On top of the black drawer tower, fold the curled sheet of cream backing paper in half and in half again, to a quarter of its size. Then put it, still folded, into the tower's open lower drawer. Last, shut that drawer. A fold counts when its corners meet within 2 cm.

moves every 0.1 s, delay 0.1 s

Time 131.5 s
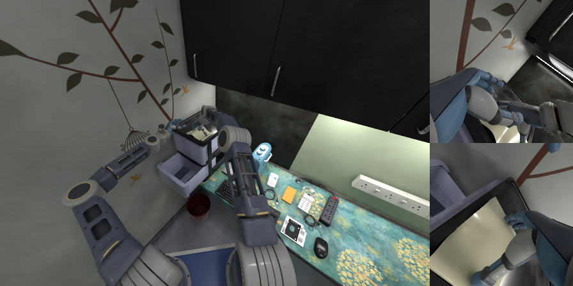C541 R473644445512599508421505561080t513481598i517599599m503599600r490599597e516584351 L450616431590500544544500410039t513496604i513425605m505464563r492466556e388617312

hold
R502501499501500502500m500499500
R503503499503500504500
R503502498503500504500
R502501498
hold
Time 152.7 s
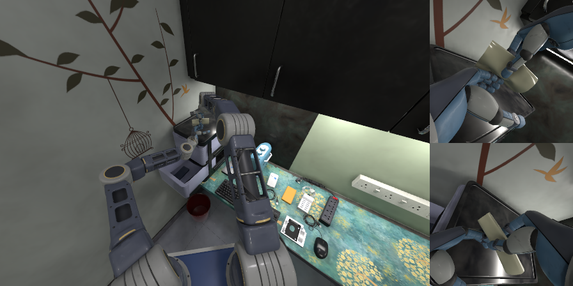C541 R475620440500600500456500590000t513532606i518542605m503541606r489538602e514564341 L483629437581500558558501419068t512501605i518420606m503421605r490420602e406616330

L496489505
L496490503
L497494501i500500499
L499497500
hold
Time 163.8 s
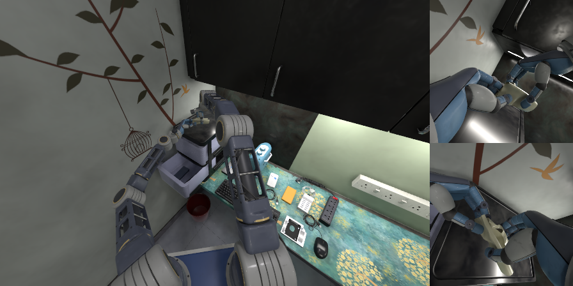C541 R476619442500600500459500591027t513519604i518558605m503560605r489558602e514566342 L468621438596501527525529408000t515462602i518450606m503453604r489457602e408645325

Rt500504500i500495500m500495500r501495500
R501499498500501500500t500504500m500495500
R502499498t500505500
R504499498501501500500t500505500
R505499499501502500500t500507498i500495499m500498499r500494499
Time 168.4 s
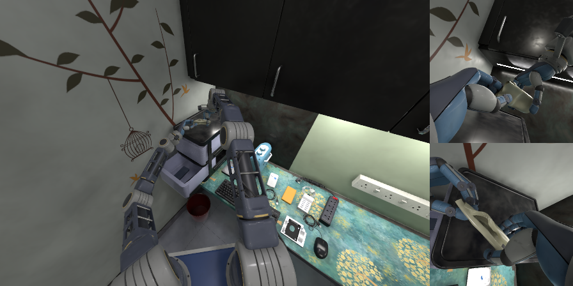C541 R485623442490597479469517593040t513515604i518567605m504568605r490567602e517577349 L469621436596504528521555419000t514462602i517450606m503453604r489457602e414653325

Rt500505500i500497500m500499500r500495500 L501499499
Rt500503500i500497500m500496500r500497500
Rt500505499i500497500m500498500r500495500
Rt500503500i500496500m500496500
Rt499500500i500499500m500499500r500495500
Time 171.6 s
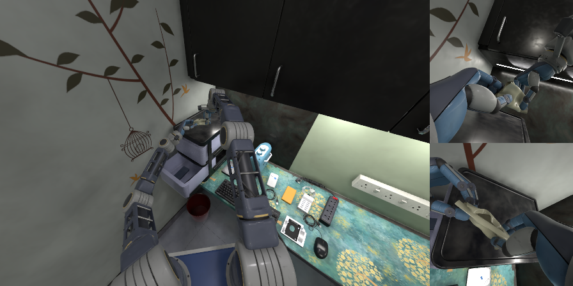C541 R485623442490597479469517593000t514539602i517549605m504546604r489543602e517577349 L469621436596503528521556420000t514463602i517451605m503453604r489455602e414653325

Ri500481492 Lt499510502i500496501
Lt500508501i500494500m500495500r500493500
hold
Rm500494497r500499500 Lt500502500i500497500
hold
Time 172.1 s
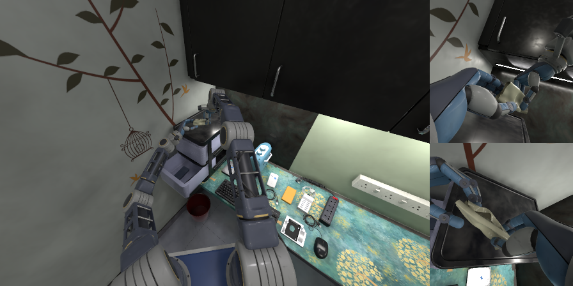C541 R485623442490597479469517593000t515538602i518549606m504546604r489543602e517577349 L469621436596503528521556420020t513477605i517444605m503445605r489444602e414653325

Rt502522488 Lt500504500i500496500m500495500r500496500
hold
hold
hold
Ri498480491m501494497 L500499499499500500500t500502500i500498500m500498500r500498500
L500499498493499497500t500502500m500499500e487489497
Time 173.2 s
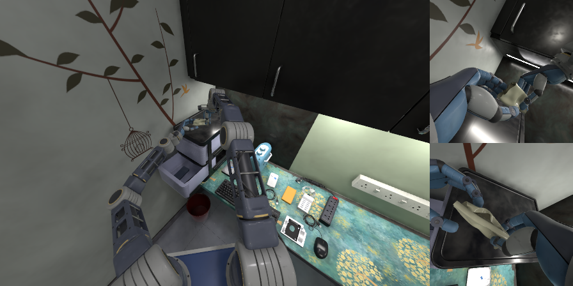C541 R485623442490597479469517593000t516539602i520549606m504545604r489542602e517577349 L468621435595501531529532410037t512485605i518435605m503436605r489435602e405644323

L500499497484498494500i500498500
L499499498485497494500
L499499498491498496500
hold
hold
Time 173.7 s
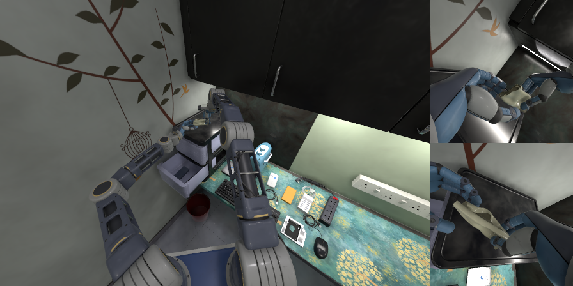C541 R485623442490597479469517593000t516539602i520549606m504545604r489542602e517577349 L468621435594499535535507406041t512487605i518433605m503433605r489433602e397628321

L501499499500500501500
hold
hold
L504499499501496500500t500498500r500502500
L508499500502493501500t501494499i500503500m500501500r500504500
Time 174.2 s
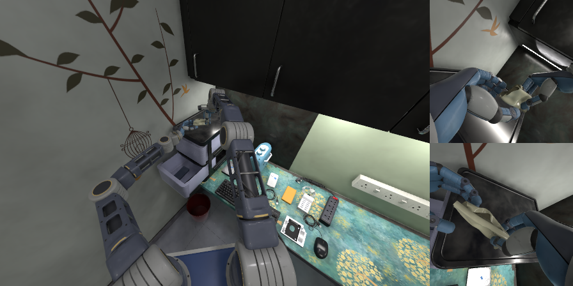C541 R485623442490597479469517593000t516539602i520549606m504545604r489542602e517577349 L468621435593500536535507407041t512487605i518433605m503433605r489433602e397628321

L510500500503491501500t500497500i500504500m500504500
L510500501503491501500t500495500i500503500m500502500r500504500
L510500501503491502500t500498500i500504500m500504500
L509499500503491502500t500495500m500501500
L506499499t501488498i500507499m500504500
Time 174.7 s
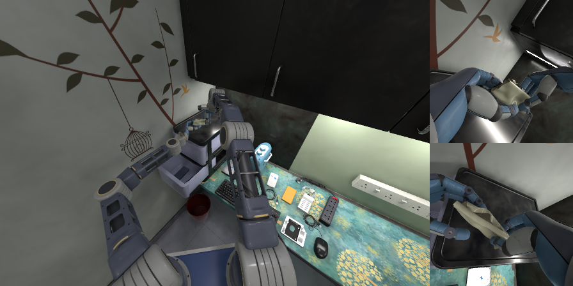C541 R485623442490597479469517593000t516539602i520549606m504545604r489542602e517577349 L473622436586500550550513414031t513482604i517438605m503437605r489438602e400630323

L502499499501498500500t500498500i500502500m500501500
Lt500504500i500499500m500501500
Lt499503501i500501500m500504500r500504500
Lt500496500m500501500
Lt500499500m500503500
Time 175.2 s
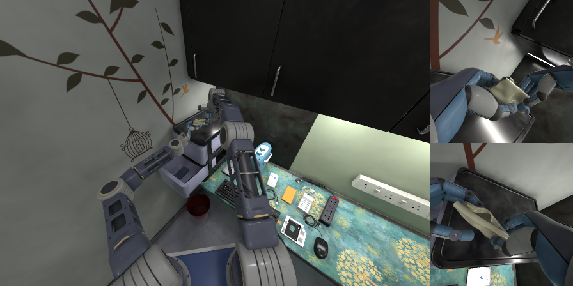C541 R485623442490597479469517593000t516539602i520549606m504545604r489542602e517577349 L473622437585500553553514416025t513479604i517442605m503441605r489441602e401631324

Lt500495499i500503500
Lt500498500i500503500m500504500r500505500
Li500504500m500505500
Li500501500m500501500
Lt501492498i500504499m500502499
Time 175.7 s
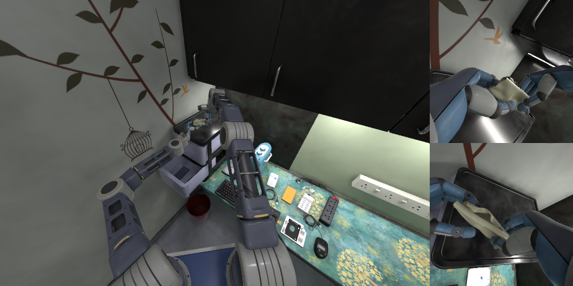C541 R485623442490597479469517593000t516539602i520549606m504545604r489542602e517577349 L473622437585500553553514416016t513474604i517446605m503446605r489446602e401631324

Lt500498500i500501500m500501500
Lt500492498i500504499m500503499
Lt500501500i500499500m500500501r500504500
Lt500493498i500504499m500502499
Lt501488496i500507498m500504499
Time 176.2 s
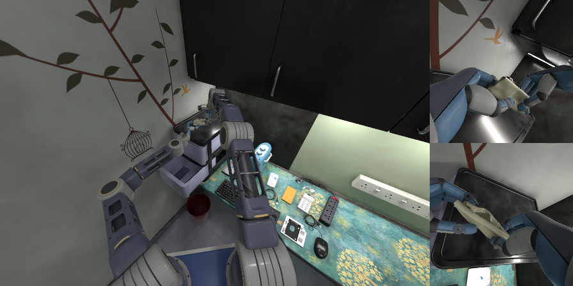C541 R485623442490597479469517593000t516539602i520549606m504545604r489542602e517577349 L473622437585500553553514416009t513469603i517448604m503447605r489449602e401631324

Lt501486494i500509497
Lt501488495m500504499r500502500
hold
Li499507498
Lm500504499r500501500
Lt502489496r500501500
Lt502485493i500510496m501505498
Lt503479489i500513494m501507497r500501500
Lt503478488i499514494r500501500
Lm500507497r500501500
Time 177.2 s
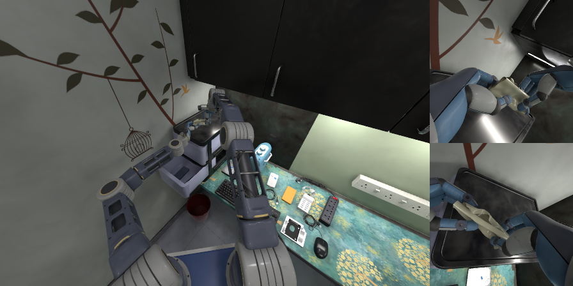C541 R485623442490597479469517593000t516539602i520549606m504545604r489542602e517577349 L473622437585500553553514416000t513463602i518452604m504451604r489454602e401631324

Li499515494r500501500
Lt504478488m501507497r500501500
Lm501507497r500501500
Lr500501500
Ri496481492 Li498516493m500507497
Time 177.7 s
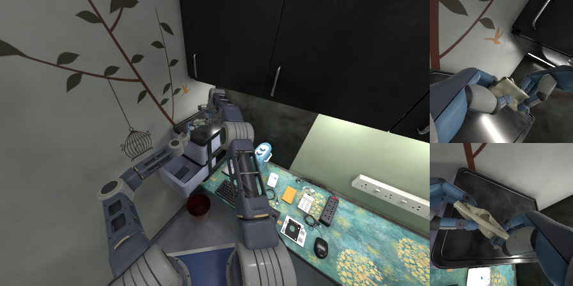C541 R485623442490597479469517593000t516539602i520549606m504545604r489542602e517577349 L473622437585500553553514416000t514463602i518452605m504452604r489455602e401631324

Rt500515492i497486494m500496498r500502500
Rt498501499i497495497m500502500r500506500 Lt504477488r500501500
Rt497491502i497501499m500505501r500507500 Lt505477488
Rt497489503i498502500m500506502r500507500
Rt498489502r500504500 Lt505477487m500507497
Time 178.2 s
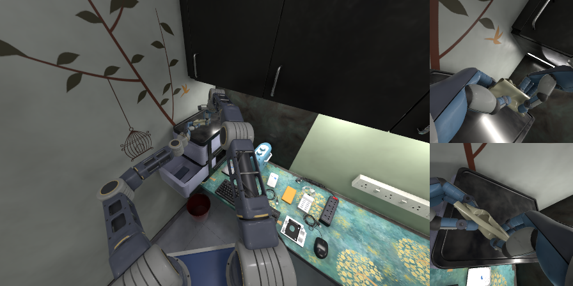C541 R485623442490597479469517593002t514534603i518549605m504549605r489548602e517577349 L473622437585500553553514416000t511463602i514452605m504452604r489456602e401631324

Rt499491501i500505500m500505500r500506500
Rt500495500
Lm501507497
hold
Rt500496500i500505500m500505500r500504500
Rr500504500
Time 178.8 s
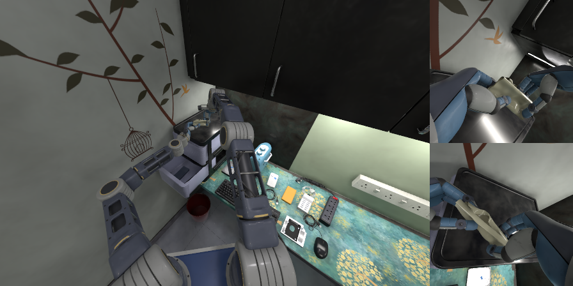C541 R485623442490597479469517593018t513524604i518554605m504554605r489555602e517577349 L473622437585500553553514416000t511463602i514452605m503453604r489456602e401631324

hold
hold
R500498498501499500500t500497500i500502500m500502500r500503500
R497492497504498500500
R494485496507496500500t500495500i500504500m500504500r500504500
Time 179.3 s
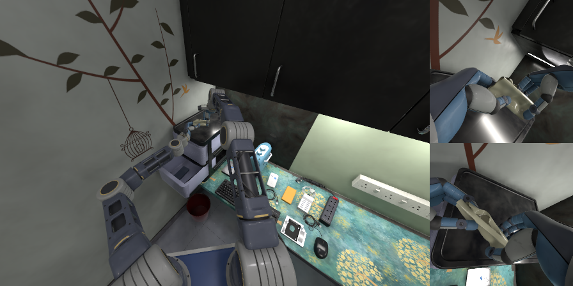C541 R485623442491598480468516593028t512519604i518560605m504560605r489560602e517576348 L473622437585500553553514416000t511463602i514452605m504453604r489456602e401631324

R493482495508495499500
R493483496508495499500t500495500i500505500m500505500r500504500
R492483496508495499500
R493484496508496499500
R495489496505498500500r500501500
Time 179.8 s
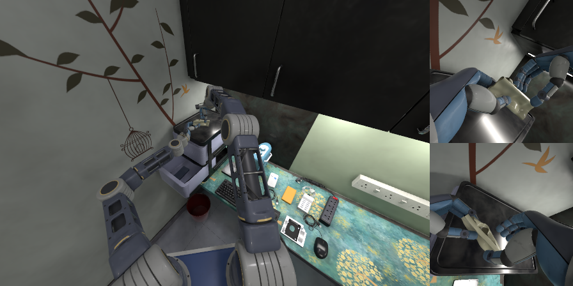C541 R481614441493600494460503592040t512513604i518566605m504566605r489565602e518566343 L473622437585500553553514416000t511463602i514452605m504453604r489456602e401631324

R498495498502499500500
R501499499
hold
R501500498t501501500r500499500
R500503499499500502500t501506500i500497500m500499500
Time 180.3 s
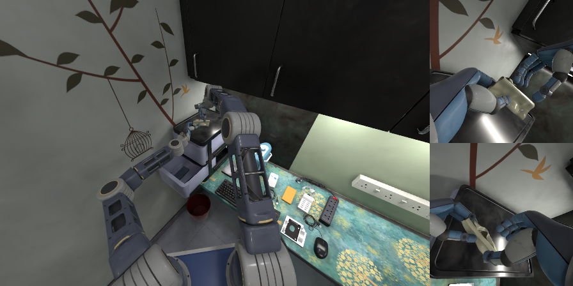C541 R480613441494600497458500591041t512513604i518566605m504566605r489566602e518563341 L473622437585500553553514416000t511463602i514452605m504453604r489456602e401631324

R501507499498501505500t500503500m500496500r500497500
R502510500498501505500t500504500m500499500
R502509500498500505500i500497500m500496500r500497500
R502510499498500505500t500504499i500498500m500499500
R502509499498500505500t500501500i500498500m500497500
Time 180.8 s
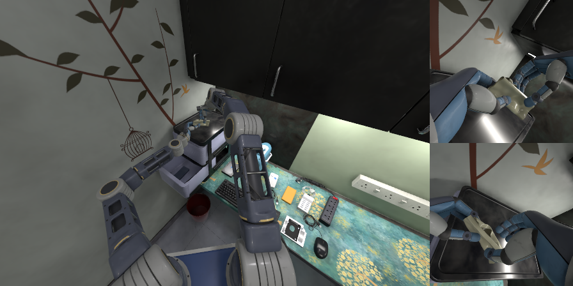C541 R480617441486599494459500591032t513518604i518562605m504563605r489562602e521565343 L473622437585500553553514416000t511463602i514452605m504453604r489456602e401631324

R501505499t500505499i500498500m500499500r500499500
Rt500498500i500501500m500501500
Rt500498500i500500501m500499500
Rt500502500i500496500m500495500r500496500
Rt500503501m500495500
Rt500501500i500498499m500501500
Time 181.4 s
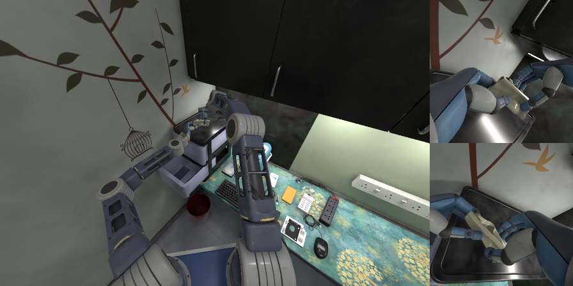C541 R480619441483598492459500591028t513519604i518560606m504560605r489560602e522566344 L473622437585500553553514416000t511463602i514452605m504453604r489456602e401631324

Rt500506499i500496499m500499500
Rt500502500i500499500r500495500
Rt500506499i500497500m500497500
Rt500502501i500497501m500495500
Rt500501500i500501500m500499500
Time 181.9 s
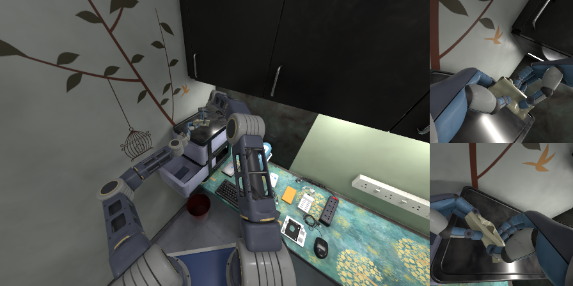C541 R480619441483598492459500591019t513525604i518555605m504557605r489554602e522566344 L473622437585500553553514416000t511463602i514452605m504453604r489456602e401631324

Rt500506498i500497499m500498499r500497500
Rt500501500i500498500m500499500r500496500
Rt500506498i500495499m500498499
Rt501510497i500493498m500497499
Rt501512496i500493498m500496499
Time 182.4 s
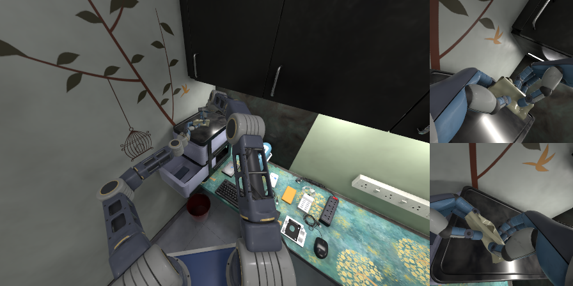C541 R480619441483598492459500591011t513529603i518551605m504554605r489550602e522566344 L473622437585500553553514416000t511463602i514452605m504453604r489456602e401631324

hold
Rr500498500
Rt501507498i499496499m500498500
Rr500497499
Ri500495499
Rt501508497m500498499r500497499
Rt501509497i500494498
hold
R500500499m500498500r500498500
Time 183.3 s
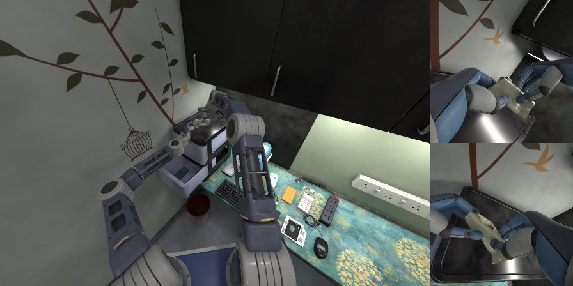C541 R480619441483598492459500591000t514535603i518547604m504549604r489547602e522566344 L473622437585500553553514416000t511463602i514452605m504453604r489456602e401631324

hold
Rr500497500
Rm500498499
hold
Rt500508497
Ri499495498
Rt501509496i499494498
Rt501510496
Rr501499499
hold
Rm500498499
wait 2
Lt505479489m500506497
Lt503492496i503509497m500501499r500495500
Lt502506501i503499500m500496501r500493500
Lt501512502i502495501m500494501r500493499
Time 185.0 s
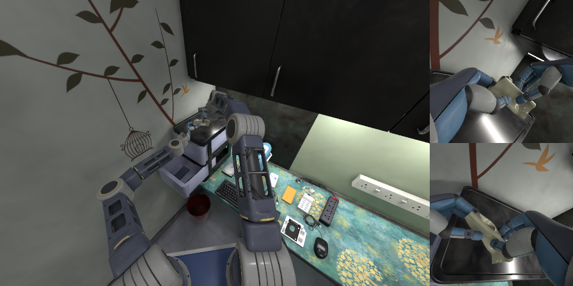C541 R480620441483598492459500591000t513535603i517547604m503548604r490545602e522567344 L473622437585500553553514416000t512464602i516452605m503452604r489454602e401631324

R500500498 Lt500513502i502494501m500494501r500493500
Lt500508501m500497500
Ri500493498 Li501498500
R500498499
Rr500499500 Lt500505500i499495500m500495500r500495500
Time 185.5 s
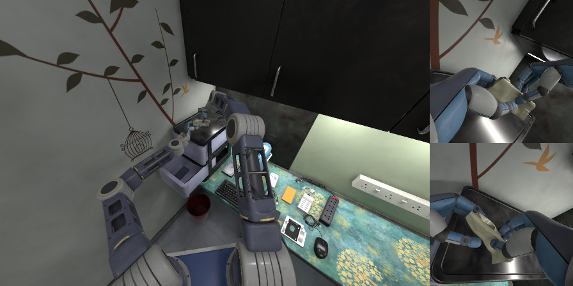C541 R480620441483598492459500591000t513535603i517547605m503548604r490545602e522567344 L473622437585500553553514416017t513475604i518446605m503446605r489446602e401631324

hold
Rm500498499 Li500497500
hold
Lt500504500i500496500m500495500r500496500
Rr500499500 Lm500496500r500496500
Rt501511496
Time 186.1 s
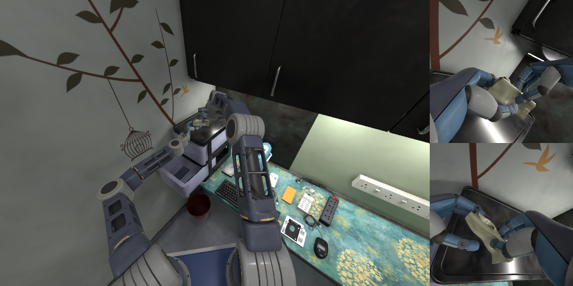C541 R480620441483598492459500591000t513535603i517546605m503548604r490545602e522567344 L473622437585500553553514416028t512481604i518441606m503440605r489440602e401631324

hold
L492499493t500503500i500497500m500497500r500497500
Rm500497499r500499500 L478499484
L467499478t500505500i500495500m500495500r500495500
Ri500492497 L464498476
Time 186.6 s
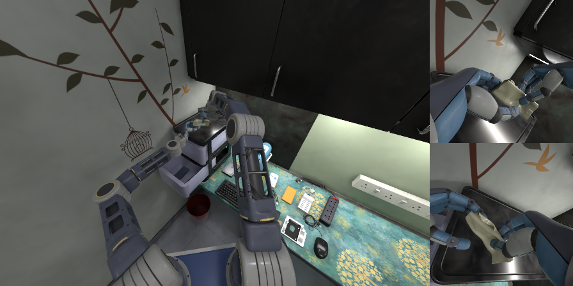C541 R480620441483598492459500591000t513535603i517547605m503548604r489545603e522567344 L469622434585500553553514416037t512485604i518436606m503436605r489435602e397631320

Rr500498499 L472498481m500498500r500498500
L487499490
hold
L501499499
R501499498
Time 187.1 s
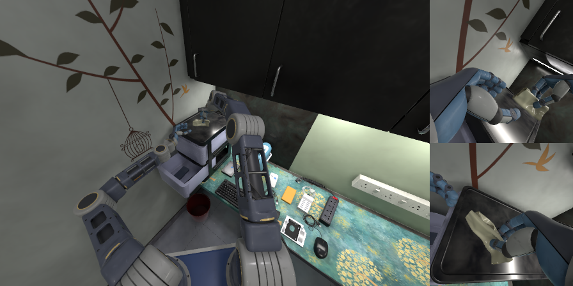C541 R480620441483598492459500591000t514535603i518547605m503547604r489544602e522567344 L457622426585500553553514416044t512489604i518432606m503432605r489432602e389632311

hold
R501499499 L500499499
hold
R500500499502500501500 L492497492
R500502499506500501500 L478494480499501499500
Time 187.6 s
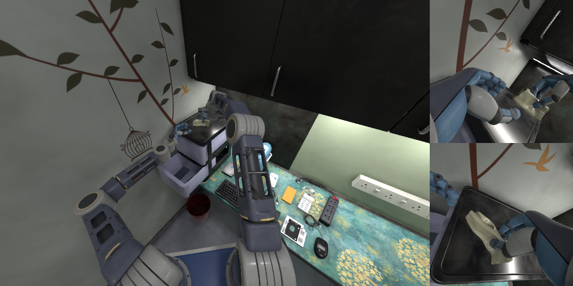C541 R480620441482598493459499591000t514535603i518547605m503547604r489544602e522567344 L457622426585500553553514416044t512489604i518432606m503432605r489432602e389632311

R500504500509501501500 L468492472498501499500
R500505501510501501500 L465492469498501499500
R500505501511500501500 L465493469499502499500
R499505501511500502500 L465493470499502500500
R500506501510501502500 L465492470499502500500
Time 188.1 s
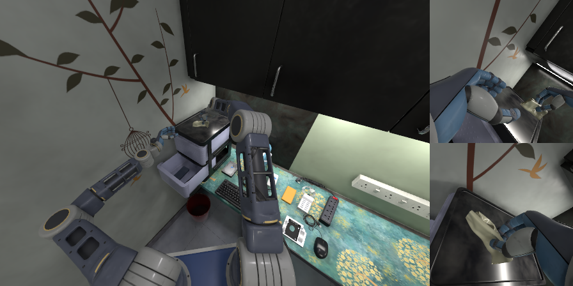C541 R479623443480598510460483590000t514535603i518547605m503547604r489543602e526562341 L440618412586500552551511415044t512489604i518432606m503432605r489432602e379628294

R500506500510501501500 L466492469498502499500
R500505500510500501500 L465492469
R500505501510500501500 L466492470499501499500
R500506501510500501500 L465492470499501499500
R499506501510500502500 L465492469498502499500
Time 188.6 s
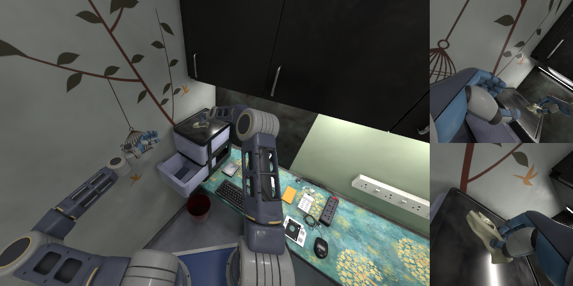C541 R479626445479594528461466585000t514535603i518547605m503547604r489543602e531562341 L421615396587500550549508413044t512489604i518432606m503432605r489432602e372623273

R500506501511501502500 L465492469
R500506501511501501500 L465493470499501500500
R500506500510500501500 L465493470499501499500
R501507499510500502500 L466492470499502499500
R501507499510500503500 L466492469498502499500
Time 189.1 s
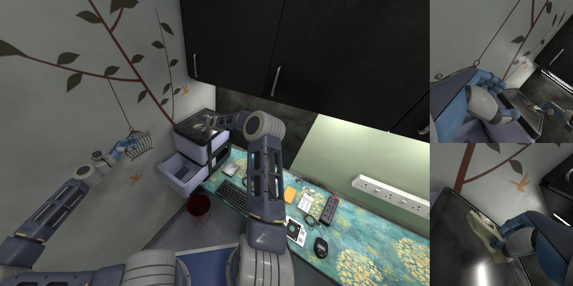C541 R479630446477586546463449577000t514535603i518547605m503547604r489543602e537566343 L401611379588500548548505412044t512489604i518432606m503432605r489432602e371620255

R501508498509500504500 L465492469
R501508497509500505500 L465493470499501500500
R501508497509500505500 L466493470499502500500
R502509497509500505500 L466492469499502499500
R502509497509500505500 L465492469498501499500
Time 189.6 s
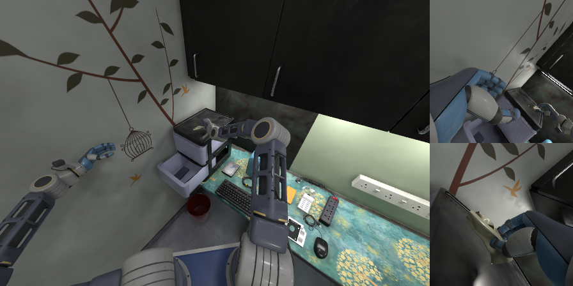C541 R479634446471575560467434567000t514535603i518547605m503547604r489543602e546574346 L382608363589500545545502411044t512489604i518432606m503432605r489432602e372616241

R501507497508500504500 L473494476
L488497489
L498499497500501500500
L501499499
R501499499
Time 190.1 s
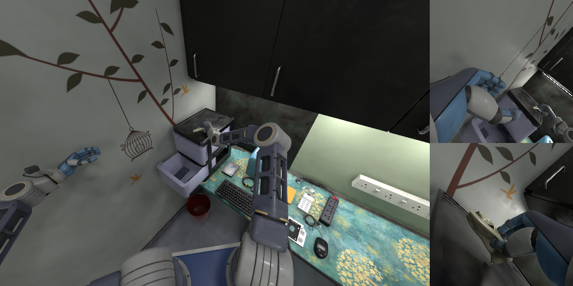C541 R479637446467568566471427561000t514535603i518547605m503547604r489543602e550581348 L373606355590501544544500410044t512489604i518432606m503432605r489432602e373614236

hold
hold
R502499499
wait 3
Rt500509497i499494498m501499500r500501500
R501499499500499499500t499498500i499502500m500505501r500508501
Rt499486501i499511500m500512501r500512500
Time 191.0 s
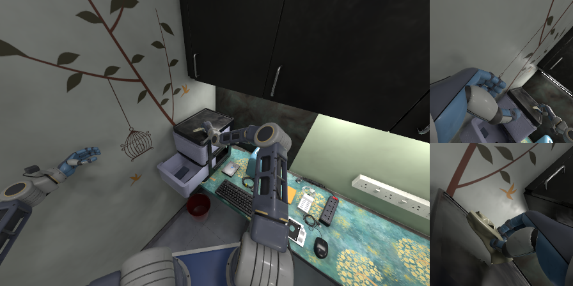C541 R479637446467568566470427561000t514535603i518547605m503547604r489544602e550581348 L373606356590501544544500410044t512489604i518432606m503432605r489432602e373613236

R501499499t499482501i500514500m500514500r500514500
R500499499i500512500m500510500r500509499
Rr500507500
hold
R502499497t500495500i500505500m500504500r500507500
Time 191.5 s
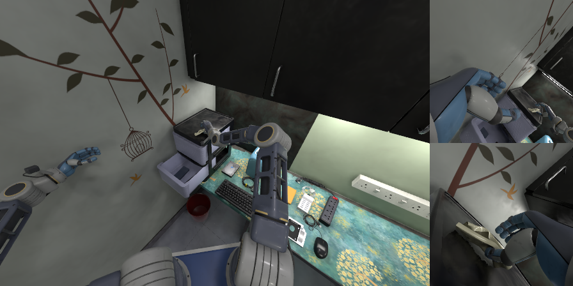C541 R479637446468568565469427561031t513518604i518562605m503562605r489560602e550581348 L373606356590501544544500410044t512489604i518432606m503432605r489432602e373613236

R506497489t500490500i500510500m500510500r500511500
R509495482499500500500t500494500i500505500m500505500r500506500
R507494486494500497500t500491500i500508500m500509500r500509500
R502494494489500494500t500495500i500504500m500504500r500504500
R498493501486500493500t500493500i500507500m500507500r500507500
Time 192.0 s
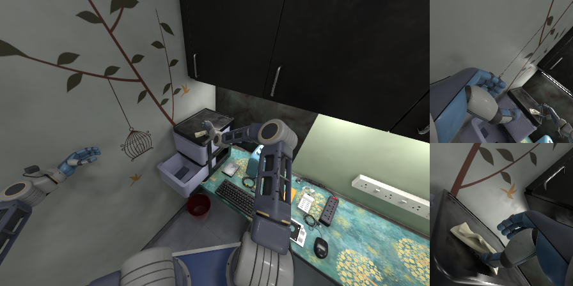C541 R482636441470573561467432565052t512507604i518572605m503572605r489572602e552576345 L373606355590501544544500410044t512489604i518432606m503432605r489432602e373613236

R495492505484500492500i500504500m500504500r500504500
R495492506483500492500t500495500i500505500m500505500r500505500
R495492506483501492500t500495500i500504500m500504500r500504500
R495492506483501491500i500504500m500504500r500504500
R494490506484500491500t500496500i500504500m500504500r500504500
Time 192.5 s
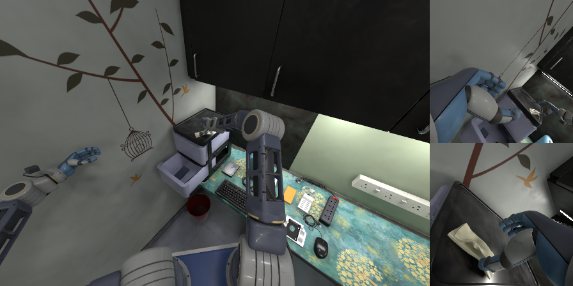C541 R480633443482592536460460582067t512500604i518579605m503579605r489580603e536564342 L373606356590501544544500410044t512489604i518432606m503432605r489432602e373613236

R495491507484500492500
R496493507483500492500t500496500i500503500m500504500r500504500
R495493506483500492500
R495493505485500492500
R498496502491500494500
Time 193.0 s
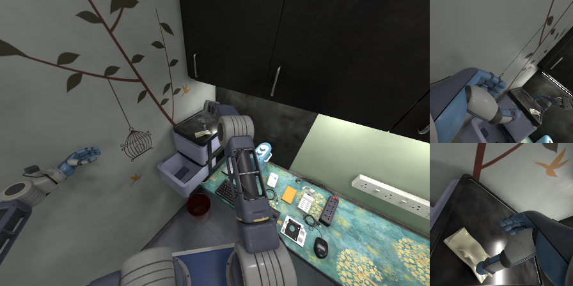C541 R477629446496600506456493589077t512494604i518584605m503584605r489585603e515568344 L373606355590501544544500410044t512489604i518432606m503432605r489432602e373613236

hold
R501499499499500500500
hold
hold
R505500498501502500500t500507500i500494500m500494500r501495500
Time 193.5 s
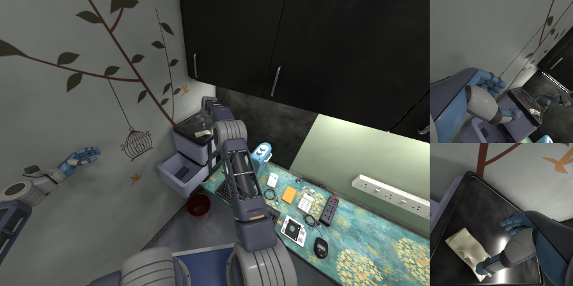C541 R477629447500600499455501590078t512494604i518584605m503585605r489585603e511574346 L373606355590501544544500410044t512489604i518432606m503432605r489432602e373613236

R509502497502503501500t500513500i500488500m500488500r501489500
R510504497502503501500t500513500i500489500m500488500r500489500
R509504497502503501500t500512500i500489500m500488500r500489499
R509504496502503501500t500513500i500488500m500488500r500489500
R510504496502504501500t500502500i500495500m500495500r500493500
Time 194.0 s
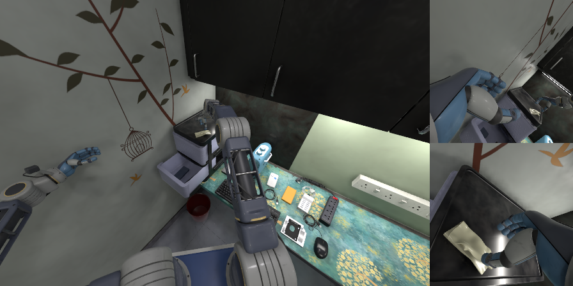C541 R480631446499600503460497592046t512510604i518569606m503569605r490571602e513570345 L373606356590500544544500410044t512489604i518432606m503432605r489432602e373613236

R510504497t501506500r500494500
R510503497501503500500t500503500i500496500m500496500r500496500
R510504497502504500500r500496500
R509504497502503501500t500501500i500498500m500499500r500497500
R508504497502503501500t501508499i500496499m500498500
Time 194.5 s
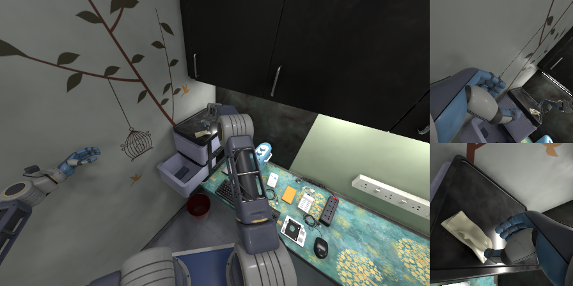C541 R485634445498600506466494594032t512517605i518561606m503562605r490562602e514566343 L373606355590500544544500410044t512489604i518432606m503432605r489432602e373613236

R507505497501503501500t500502500i500498500m500499500
R504507497t500506499i500495499m500497499
R503509499t500498500i500501500m500499500
R502510499
R501509499
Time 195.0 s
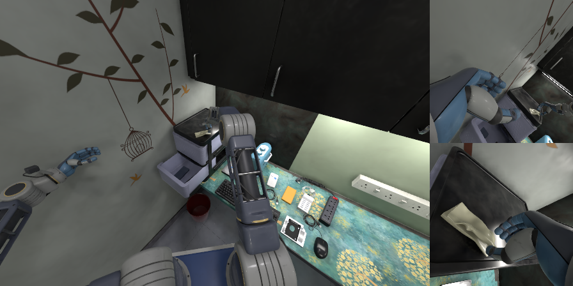C541 R488638444497600507469492595026t513521604i518558605m503560605r490561602e516565342 L373606356590501544544500410044t512489604i518432606m503432605r489432602e373613236

R501508499
R501507498
R501506498
R501505499
hold
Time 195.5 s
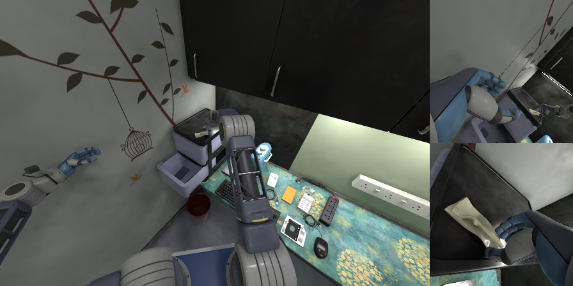C541 R488643444497600507469492595028t513519604i518560605m503560605r490561602e516567343 L373606356590501544544500410044t512489604i518432606m503432605r489432602e373613236

R501501499t499499501
hold
Ri500501501
hold
R501500499t499498500
R501496499
R501490499t499493500i500504500m500505500r500505500
R499486499500499499500t500481499i500517499m500517500r500514500
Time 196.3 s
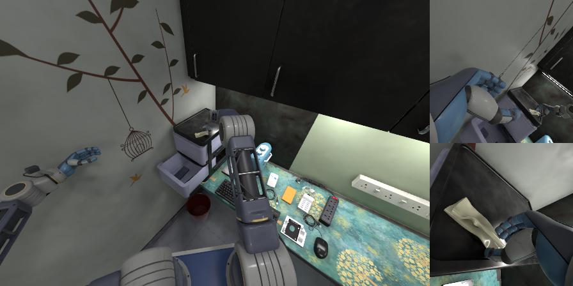C541 R488642444497600507469493595030t512518605i518561606m503560605r490561602e516567344 L373606356590500544544500410044t512489604i518432606m503432605r489432602e373613236

R497486499499498499500t500485499i500515499r500514500
R494490499498494499500t501491500r500511500
R492494499496491498500
R491498499496493498500
R490500498498496499500
